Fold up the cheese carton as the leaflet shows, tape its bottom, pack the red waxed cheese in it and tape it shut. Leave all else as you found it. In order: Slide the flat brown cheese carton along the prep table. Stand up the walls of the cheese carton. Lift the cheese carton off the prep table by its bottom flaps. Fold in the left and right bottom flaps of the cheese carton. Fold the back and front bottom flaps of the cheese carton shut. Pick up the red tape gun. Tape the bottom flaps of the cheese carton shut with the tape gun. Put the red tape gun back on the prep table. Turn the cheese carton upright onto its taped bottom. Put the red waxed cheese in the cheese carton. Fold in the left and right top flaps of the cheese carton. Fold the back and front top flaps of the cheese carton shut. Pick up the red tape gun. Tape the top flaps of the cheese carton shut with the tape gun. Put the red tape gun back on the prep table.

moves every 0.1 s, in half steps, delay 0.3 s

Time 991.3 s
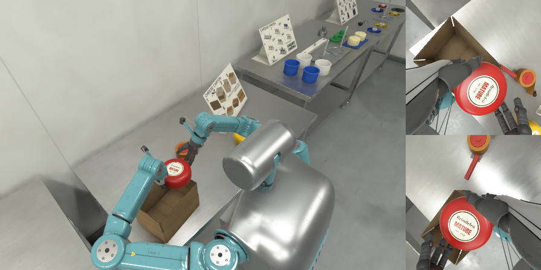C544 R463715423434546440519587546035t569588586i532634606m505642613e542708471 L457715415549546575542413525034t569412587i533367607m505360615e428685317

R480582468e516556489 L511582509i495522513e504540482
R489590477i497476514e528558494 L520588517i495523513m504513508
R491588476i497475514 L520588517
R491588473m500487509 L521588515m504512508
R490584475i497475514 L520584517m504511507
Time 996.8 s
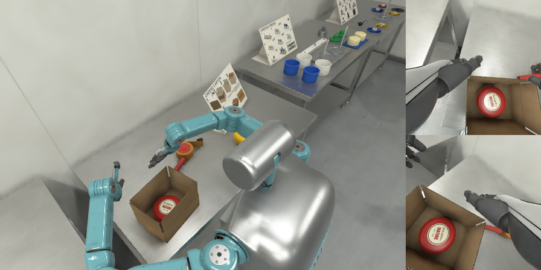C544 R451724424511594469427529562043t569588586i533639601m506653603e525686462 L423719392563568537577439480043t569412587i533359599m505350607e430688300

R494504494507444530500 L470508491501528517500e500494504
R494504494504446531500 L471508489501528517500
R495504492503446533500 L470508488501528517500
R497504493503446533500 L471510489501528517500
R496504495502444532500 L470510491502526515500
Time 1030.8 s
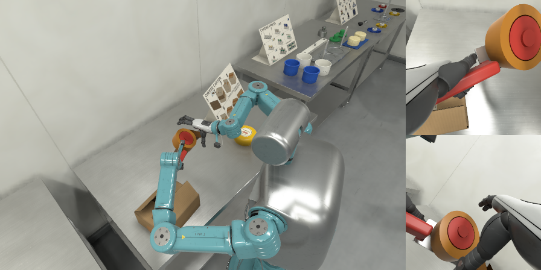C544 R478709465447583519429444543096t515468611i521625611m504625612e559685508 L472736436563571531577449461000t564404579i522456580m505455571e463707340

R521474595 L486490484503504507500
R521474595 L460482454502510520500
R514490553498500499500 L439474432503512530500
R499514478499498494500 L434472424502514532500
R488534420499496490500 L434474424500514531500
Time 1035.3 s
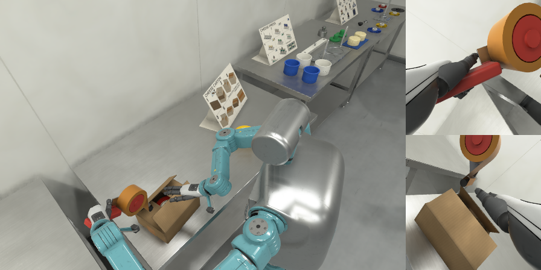C544 R473743395482598506408481533029t556604575i527643597m504654602e519711454 L401711356467593516553532421000t566405580i522457579m505456571e479692281

Re522544476
hold
hold
hold
R465522511504500509500e492482524
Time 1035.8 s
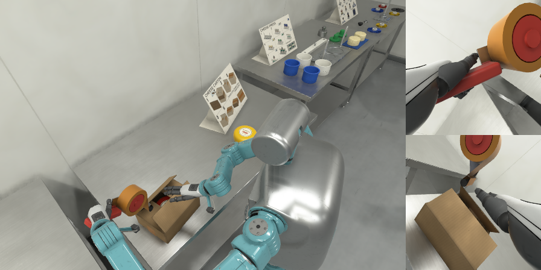C544 R473743395482598506408481533029t555604575i527643597m504654602e526728448 L401711356467593516553532421000t566405580i522458579m505456571e479692282

R430546522507500519500e485462540 L504494505501500498500
R410556531507500523500e487464537 L525472532495500504500
R414556529505500522500e496484518 L547448560486500510500
R439556523504500517500 L561434576483500513500
R464558513503500511500 L562436578481500512500
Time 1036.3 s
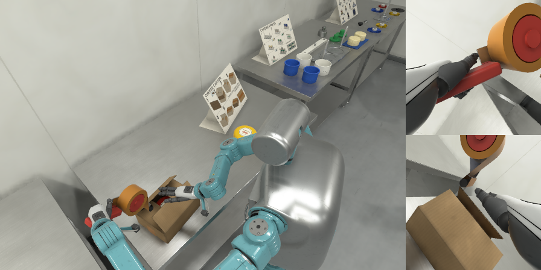C544 R464749397474596510410472532029t555604575i527643597m504654602e525724451 L402710357467593515553532421000t566405580i522458579m505456571e479692282

R481558505 L563444581481502512500m500499492
R493556500 L564450582481500512500
R500552500 L568464587481500512500
R503552499499500497500 L571474591483500513500
R504554498499498494500 L570484593484502511500
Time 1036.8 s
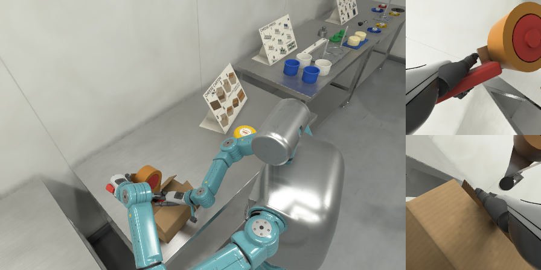C544 R451763401465593513413462532030t555604575i527643597m504654602e525725452 L416695377455589499549524416000t566405580i521458579m505456571e471688292

R507552497499498494500t502499501 L570488593484500511500e475464605
R508552498499500494500m500499500e516528489 L571490591483500513500
R508550498497500493500t503498501i499499502e517528487 L571488591483500513500
R506536499t503498502m500500499 L570490593484500511500
Ri499496505m500498502 L568492592484500511500
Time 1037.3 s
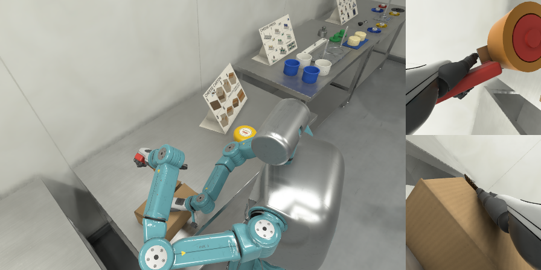C544 R452775401466593512412464532029t554605573i527645595m504654602e528730450 L434690400444581484546515413000t566405580i521458579m505457571e461681317

R503514502500500493500i500497504m500496505 L568508592483502513500e528460618
Ri500496504m500495506 L567524589480502513500e540444610
Rt503498502i499496505m500495507 L563546581480500513500i500501492e549444599
L555564571483500513500e553466596
R502512501i499494507m500494507 L546576562484502511500e545508591
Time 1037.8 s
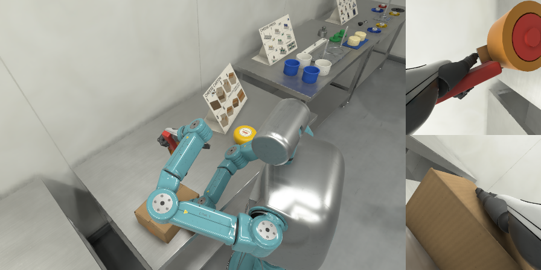C544 R452779400466593511412464532032t555605574i527647593m504657597e531734448 L452690423434569471545505411000t566405580i521458579m505456571e463671348

Rt504497502i499495506m500494507 L538582552486502510500e537542581
Ri499495506 L522582530491502506500
Rt503498501i499494506m500494508 L506582509496502502500e501560524
Rm500493508 L494582494e488574504
Ri499494506m500493508 L494576491500502500500i501501493e488582500
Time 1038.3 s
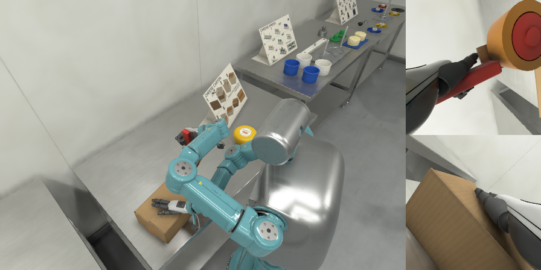C544 R452779400465593511412464532031t556604575i527645595m504656599e530734448 L464707440426554460545495411000t565405580i521458578m505456571e475668373

Ri499494507m500492508 L496546495e494554499
Ri499494506 L498516499501500498500
L498500499
Ri499494506m500493508
Ri499494507
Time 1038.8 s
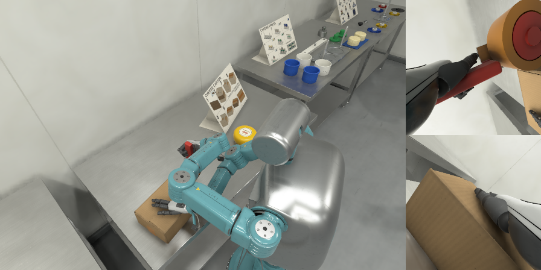C544 R452779400465593511413463532031t556603575i527644596m504655600e531734448 L464724439424551459544494411000t565405580i522458578m505456571e474684376

Ri499493507m500492509
Rt502499500
R503516502i499494507
Rt501499500i499493507 L497498501
Ri499494507m500491509
Rt503499501
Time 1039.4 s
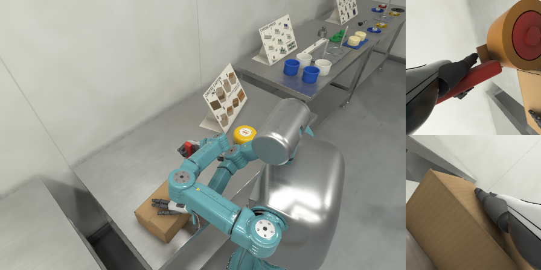C544 R452779400465593511413463532030t556603575i527643597m504654601e531734448 L464724439425552459545494411000t565405580i522458578m505456571e474685376

Rt505498501
Rt504499501
Rt500500501i500494506 L499498490497500501500
L495498474491500506500e492506490
Rt498500501m501491509 L490498459488500509500e487506483
L485498456489500507500
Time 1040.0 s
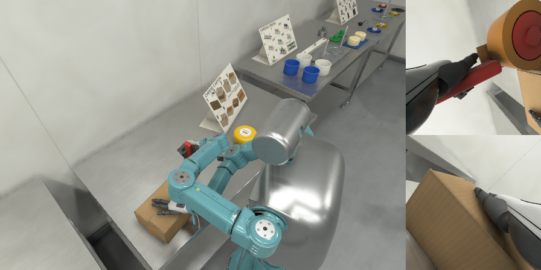C544 R452779400465593511413463532030t558603574i527643597m504654601e531734448 L464724439425552459545494411000t565405580i522458578m505456571e474685376

L487498461490500505500
L489500472490500505500i500501493
Rm501491510 L490494482491498506500
L492480490
Rt498500501 L494468491i500501493
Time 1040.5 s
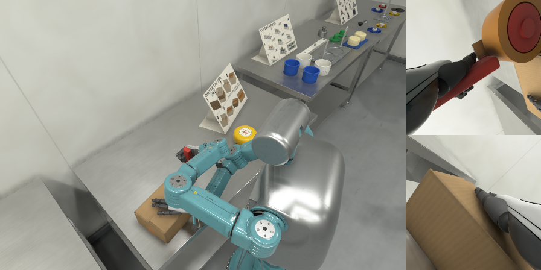C544 R452779400465593512413463532030t556604574i527643597m504654601e530734448 L462724430422543456545490411000t564403578i522458577m505456571e471685371

Ri499495505 L492462490496500502500
L484460483501500498500
Rt500500501 L476458474508500491500e480488460
L469460462516500486500i500501493
Rt498500502m500490509 L465468455522500483500
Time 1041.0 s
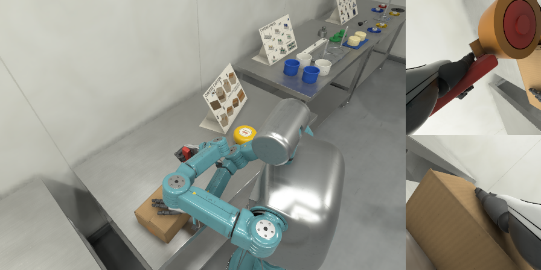C544 R452779400465593512413463532030t556604574i527643597m504654602e530734448 L461718428421543455545490411000t562401576i522459576m505457571e470682369

L457486445524500480500
Rt499499501m501491509 L448510435525500478500i500501493
Rm501490509 L440532425527500479500m500499493
Rt499500500m501490510 L436538421526500481500m500499493e489536362
R508498498497500489500i500495506 L437536419522500483500i501501493e504530361
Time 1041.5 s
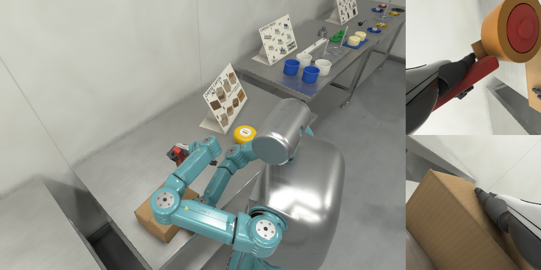C544 R452779400465593512413463532030t556604575i527643597m504654601e530734448 L454710419429561465544500410000t563403578i522459576m505457570e463682351

R516468493496500483500t500501499m501489511 L441530424518500486500e515524380
R536450480494500480500m501489511 L447526430514500490500e522518396
R564452462493500481500i500500499m500492507 L454522438509500494500e524510416
R584466448493500484500i500504496m500504497 L458516443505500496500i500501493
R593480445496500483500i500504495m499508492 L460512447501500498500
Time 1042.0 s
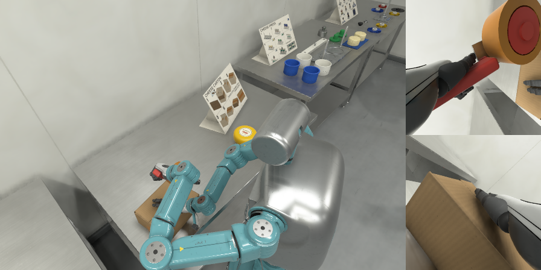C544 R453776400469594511411467532026t555604575i526640600m505650605e530733449 L439719400441579482545513412000t563403578i522460575m505457570e461690317

R586498452498500487500i500503497m500509492e511516474 L458512446501500498500
R570518463m500506494e514518478 L458510446
R544532478m500503497e514518485 L455508444500500500500
R518536490e517520492 L455508444500500500500
R501530498e519520493 L453508443500500500500
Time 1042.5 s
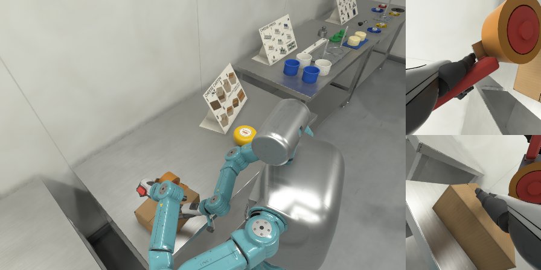C544 R474769388481598506408480533027t555604574i526643598m505650605e531735446 L429722385446583488546517413000t563403578i521460575m505457570e468692297

R499524502e519520495 L456508442500500500500
R498520503i500500499e514514497 L454510441501500498500
L453512440502500497500
Ri501498502m500496505 L449516438505500496500
Rm501495506 L447522434509500494500
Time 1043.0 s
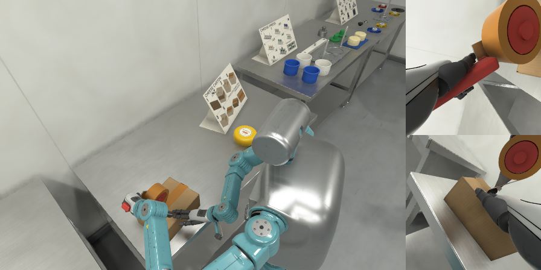C544 R480776385480598507408479533031t555604574i526645595m504656598e535740443 L418723370448585490547519414000t563403578i521460575m505457570e476691285

Rm501494507 L444528430514500490500
L444534427517500487500
Ri501498503m500494507 L444538435518500486500
Ri500497504m500494508 L444542449521500485500
Rm501493508 L458536474523498486500i501500492m500499493
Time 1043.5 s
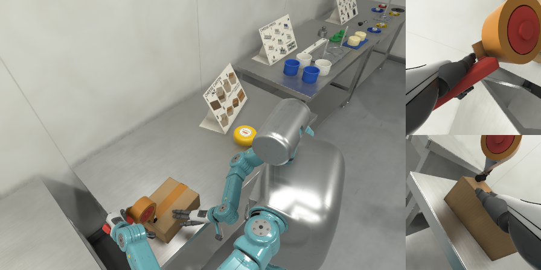C544 R480776385479597507408478533032t555604574i527645594m504657597e536741443 L405728354455589498548523415000t563403578i521460575m505457570e482690277

Ri500496505m501492509 L476534497519498488500
Rm501492509 L498528518515500491500
R500512504i501496505m501491510 L519518533510500492500i501500492m501499492
Ri501496504 L526508535506500494500
Ri501496504m501491511 L517502525505500496500
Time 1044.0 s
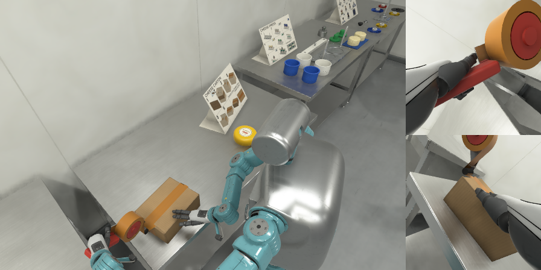C544 R479776385478597507408477533031t555604574i527645595m504656599e536741443 L394739344466593514552531420000t565404579i521462575m505458569e481694279

Rm500490511 L509508515i501500491
L506518509
R501514503497500489500m501489511 L505526508
L503526507
L505524508
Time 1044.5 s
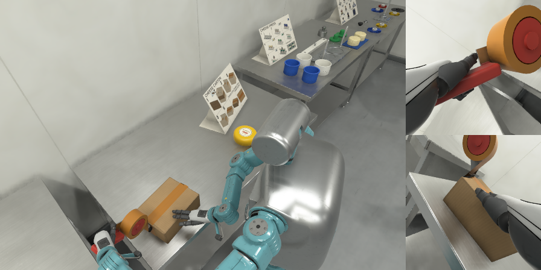C544 R479776385478597508409476533030t555604574i527644596m504655600e536741443 L398742349467593517552532421000t566405580i521463576m505459568e481695279

L505516508
Ri500496504m500489511 L497510498
L482508480e494502506
Rm500488512 L469498462
L461482452m500498492
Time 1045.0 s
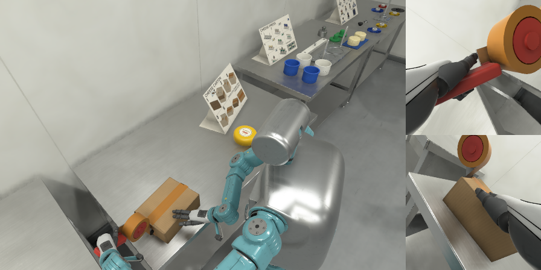C544 R479776385478597508409476533030t555604574i527643597m505655600e536741443 L398749349467593516552532421000t566405580i521463575m505459568e481697280

Ri499496505m500488512 L470478460
hold
Rm500487513
Ri500497504
hold
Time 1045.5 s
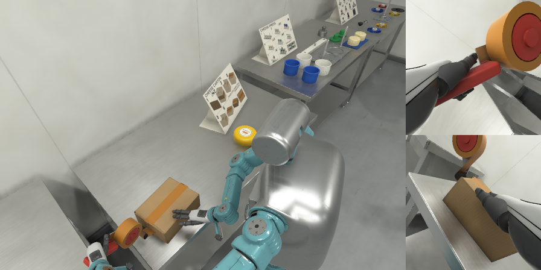C544 R479776385478597508409476533030t555604574i527643597m504655600e536741443 L391748340468593518553533421000t565405580i521463575m505459568e480697281

R501510506i500497503 L498492499
R499488509i500497504m500487513 L492466495506500494500
R497462517i500498501m500487513 L486436489510500492500
R495444530496498491500 L486420489512498489500
R497438547497494493500i500502497m499491507e484474549 L493426489511498483500
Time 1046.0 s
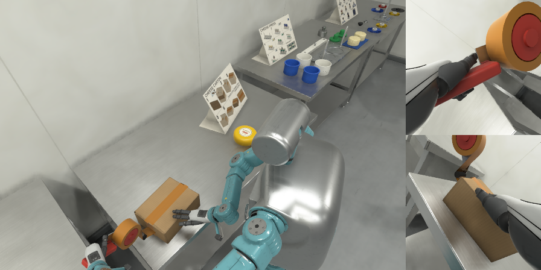C544 R479775385478597508409476533029t555604574i527643598m504654601e536741443 L391747340469593518553533421000t565405580i521463575m504459568e480697281

R498452572497488493500i500503497m500506495e491470584 L503452492513496475500
R499468596498482492500m500509492e510472610 L511480497512494470500
R504478608498478492500m500510491e528476618 L520502503511494467500
R506478607498478492500m500507493e542474615 L523510505511494467500
R509482607500480493500m500505495e552472610 L526520504511494467500
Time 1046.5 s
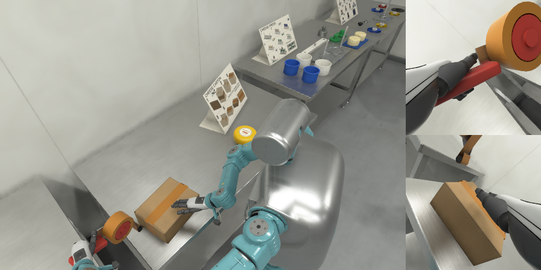C544 R478763395483598505406482529022t555604574i527642598m504641614e533736454 L389731337479595525558533425000t565405579i521463575m504459568e478694282

R515486606500480493500 L526524504511494467500
R526494606500480493500m500501498 L527528505509494466500
R535500604500482493500m500502498 L526526504509492466500
R540504602500484493500 L526526504511492467500
R544506600500484493500m500502498e595456575 L527526502511494467500
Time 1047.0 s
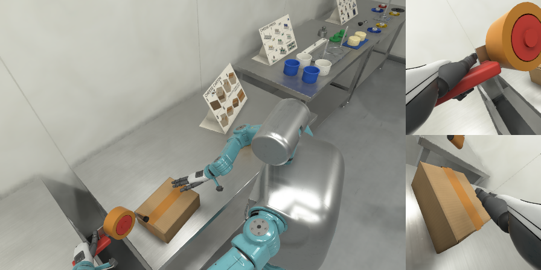C544 R480758423489599502401489510029t555604574i527643597m504654602e545729483 L395735338504595532569521431000t565405580i521463575m504459568e477694284

R544506600499484494500m500502497 L527526505511494467500
R541504594499484494500 L525524506510494469500
R526504561m500500499 L515516502508496479500
R510502522m500499501
L501498498
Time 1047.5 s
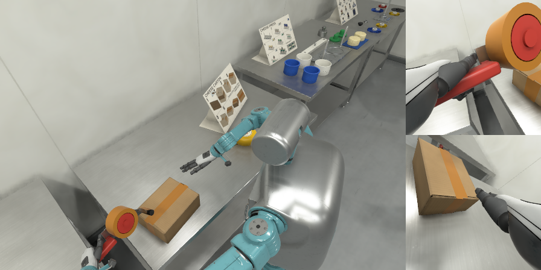C544 R491759450494600500400494494030t555604574i527643597m504654601e569719504 L403742340528587540577504437000t565404579i521463575m504459568e476696286

hold
hold
Rt505498501i500499501m500499501
Rt524478510i498496504m500497503
Rt530446526i496492507m500492505
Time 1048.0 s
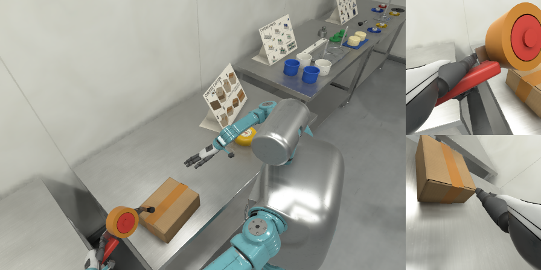C544 R494759457496600499401496490029t555604574i527643597m504654601e576715508 L405744340535583543578499438000t565404579i521463575m504459568e475697287

Rt509414538i495489508m500482506
Rt467397532i496490506m500482503
Rt435407510m500489500
Rt443442495m500494499
Rt466471488
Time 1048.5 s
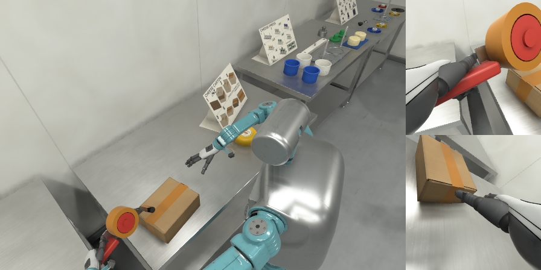C544 R494759457496600499401496490066t584559598i523636604m504644608e576715508 L405744341535583543578499438000t565404579i521463575m504459568e475697287

Rt491489493
Rt496496495
Rt498499498i500500501m500500501
R496490502500504504500t497504504i500495505m500495505 L517498525499498494500
R491474504501510510500 L546498566493496489500e509484485
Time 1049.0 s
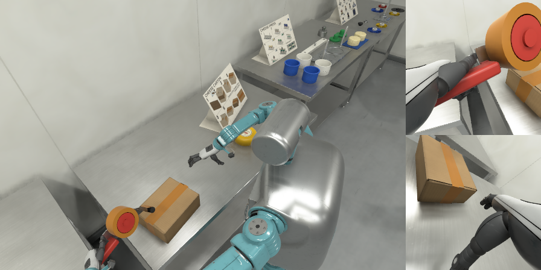C544 R494759457496600499401496490096t518465609i521630607m505630608e576715508 L405744341535583543578499438000t565404579i521463575m504459568e475697287

R490462505502516515500t499504504i500494505m500494504 L566498595491494485500e505480489
R488458504501518517500t500504503i500495504m500495504 L571498603490494482500
R488458504500518519500 L571498603491492480500
R485458505500518519500i500499501m499500500 L571498603491492480500
R487458506501520517500t500504502i500495502m500498500 L571498603491494480500
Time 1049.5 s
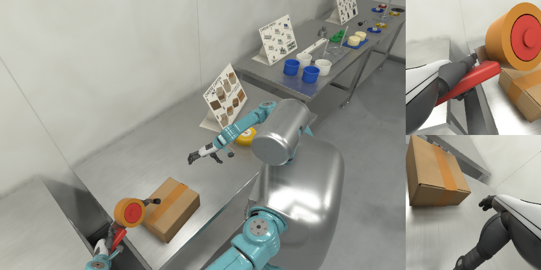C544 R492755458489599501401490496096t515468611i521625612m505625613e576715508 L413744352539583540580491440000t564404579i521463575m504459568e476695285

R486458503499518516500t500499500i501500500m499500500 L569498602493494481500
R486460503501518517500t500501500i500498501m500499501 L569500602493492481500e469490549
R488460504501518517500t500507503i500495502m500497501 L569500602491492480500
R488460504501518517500t500501500i500501499m501500500e480500495 L569498602491492480500
R485460505501518517500t500502501i500499500m500499500 L572500601492492483500
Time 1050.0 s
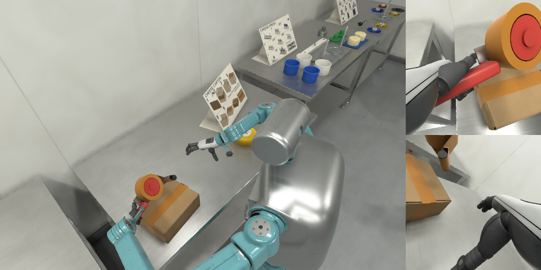C544 R488744459474597503404474513096t515472614i521619615m504622615e574716507 L432745379550580533580471447000t564404579i521463575m504459568e471694292

R485460505501518517500t500505503i500497502m500498501 L570498600493494484500
R486458503500518519500t500512506i499491504m500495502 L570502600493494484500
R486460503500518519500 L570502600496496488500e481496587
R486460503501518517500t500492496i500507497m500504499 L573504599498496492500
R486460503501518517500 L574506597i501500491
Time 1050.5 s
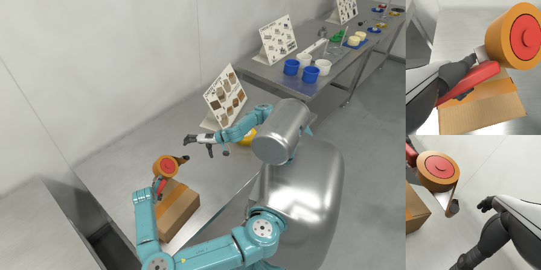C544 R484733461461591509413460528096t515476615i521618616m504620616e569717505 L451745405561574529577453456000t564404579i521463575m504460568e463692310

R486460503501518517500m500505498 L575510596
R482486506502514513500 L556506573
R474528508e495512492 L526500535
R472550506e508514495 L504498505
R477544507
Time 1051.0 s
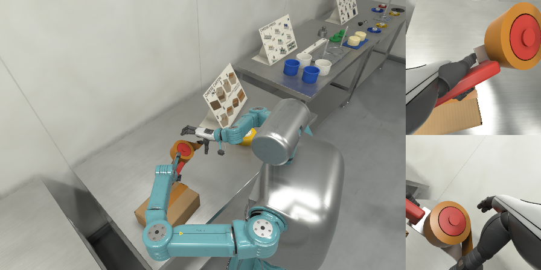C544 R480722462448584517426446541096t515473615i521621615m504622616e561719502 L470747431565571527575446461000t564403579i521463575m504460568e460692335

R485526505
R493514503
hold
hold
hold
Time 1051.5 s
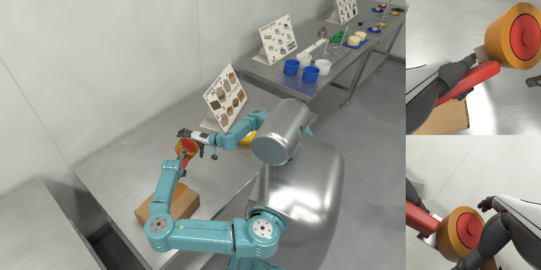C544 R474730464447583519429444543096t515472614i521621615m504622615e562722500 L474748435565571528575447461000t564403579i521463575m504460568e460693339

hold
hold
R501498498
hold
L500498500503500502500
R500498500
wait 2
R494510501494498499500t500503502i500495503m500497503
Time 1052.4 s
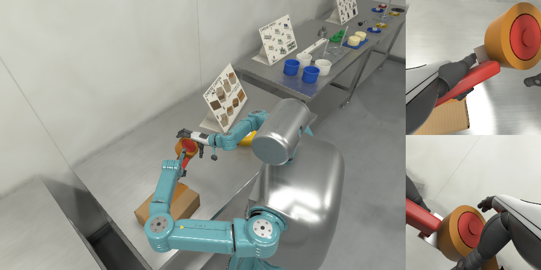C544 R474730464447583519429445543096t515472614i521621615m504622615e562722500 L474748435565571528575447461000t564403579i521463575m504460568e460693338

R491520506490496496500t500505503i500494504m500495504
R494516506492496497500i500494504m500495504
Ri500495504m500494504
Ri500495503m500494503
Rt500502501i500494503m500494503
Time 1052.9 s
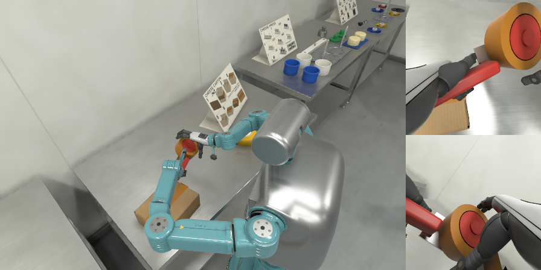C544 R473732464448584515427447544096t515474615i521618617m504620617e563722500 L474748435565571528575447461000t564403579i521463575m504460568e460693338

Rt500503501i500499500m500495503
Rt500504502m500495503
Rt500504502m500495502
Rt500503502m500495502
Rt500503502m500499500
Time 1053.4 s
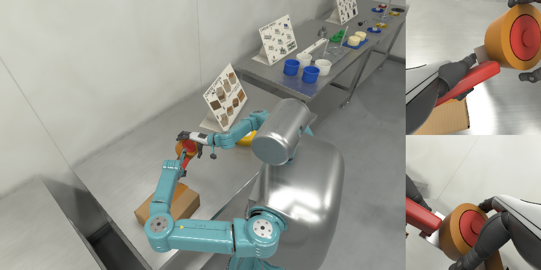C544 R472733465448584514427448544096t515479618i521612621m504611622e564722501 L474748435565571528575447461000t563404579i521463575m504460568e460693338

Rt500504503m500501500
Rt500504503
Rt500505502
Rt501509503i500495502m500496501
Rt501525504i500484505m500489501
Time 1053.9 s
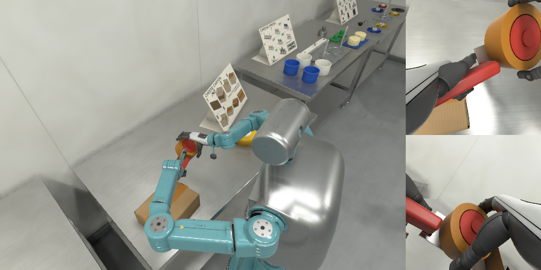C544 R472733465448584514427448544096t515483621i521614620m504608624e564722501 L474748435565571528575447460000t563403579i521463575m504460568e460693339

Rt501541503i499473506m500483501
Rt501544502i499471506m500481501
Rm500481501
L500498500500500500500i501499496m501498497
Rm501481501 Li501488513m501492518
Li501467527m500470538
Li501463526m500462537
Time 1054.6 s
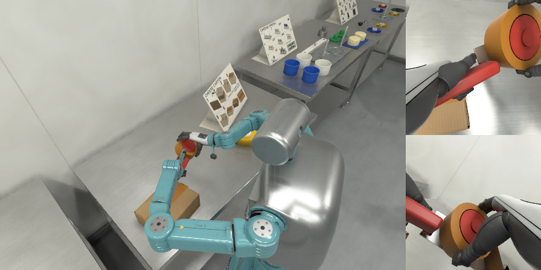C544 R472733464448584513427448544096t515493624i521609621m504607624e564722501 L474748435565571528575447461000t563403579i521463575m504460568e460693339

R498498499 Li501468516m500465524
Li501485506m500481508
Lt503502500i501492502m500491503
Lt504502500
hold
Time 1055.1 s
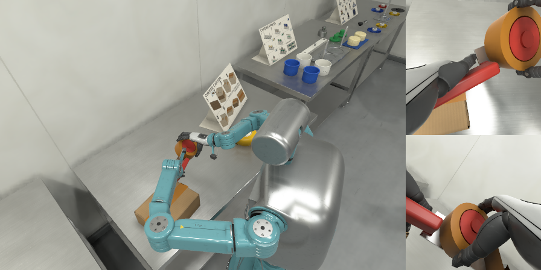C544 R472733465448584513427448544096t514491623i521609621m504608624e564722501 L473747435565571528575447461000t562403580i522424604m505422609e460693339

Rt504541501
Lt505503501
L502500501
hold
hold
Lt505504501
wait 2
Lt506504502
Rt504539501i498473505m501479501 L492500502t505503502
L474498505t506504502
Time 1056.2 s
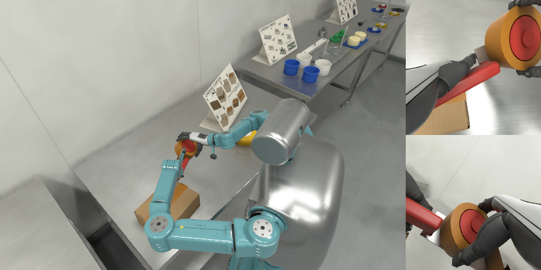C544 R472733465448584513427448544096t514492623i522610621m504608624e564722501 L473747435565571528575447461000t563404579i523419605m505416611e460693339

L455492505
L439482500t505503500e499490502
L431476486t499499499e498486496
L428474467t496497499e498488477
Rt500539501 L427476450t495497499
L430476438
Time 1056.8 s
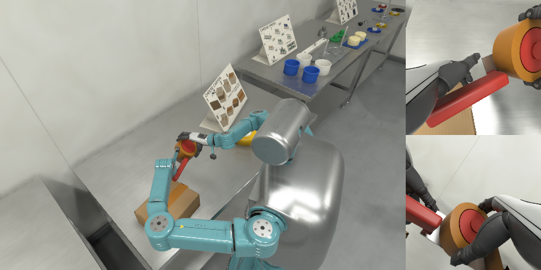C544 R472733465448584514427448544096t517492624i521610621m504608624e564723501 L465746436565571528575447461000t569408581i523419605m505416611e460692339

L447482446
Rt499538501 L473492471
hold
L502500501
hold
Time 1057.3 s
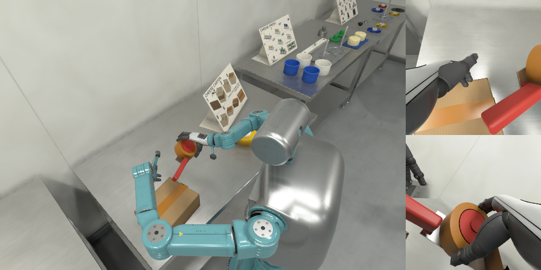C544 R472733464448584514427448544096t517492624i521610621m504608624e564723501 L447740424565571528575447461000t565405580i523419605m505416611e460690331

Rt498538501
hold
R496502518497502493500m502478502
R485512554492504479500
R477520582490506470500
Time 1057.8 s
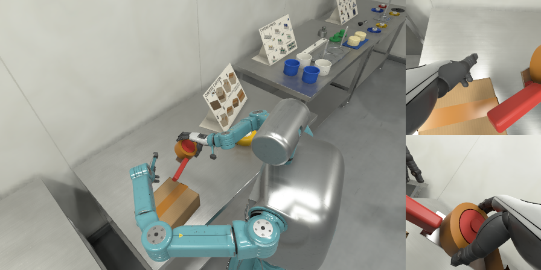C544 R472733465448584514427448544096t516492623i521610621m504608624e564723501 L447739423565571528575447461000t565405580i523419605m505416611e460691331

R474520592489506468500e502460520
R475520590489504468500e493460515
R475520590489504468500
R475524590489506468500
R474526592489506468500
